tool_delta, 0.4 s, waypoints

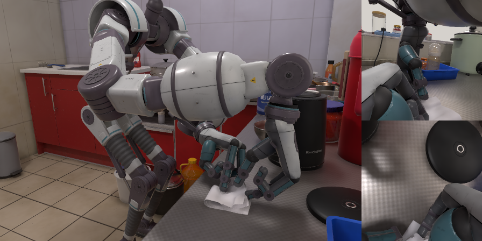R 137 308 549, -68 72 15, 65 68 -34, 3, tips 21 41 153, 24 76 155, 9 53 91. L 94 325 590, -11 69 -71, -82 35 46, 0, tips 29 -55 100, 26 -61 154, 8 -54 93. Camera 1141, -1 27 96, 100 2 0

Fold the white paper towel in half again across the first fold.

R494508473500500501502t500499500i500501499m500501503 L500500500500499500500t500500500i500501500m500500500
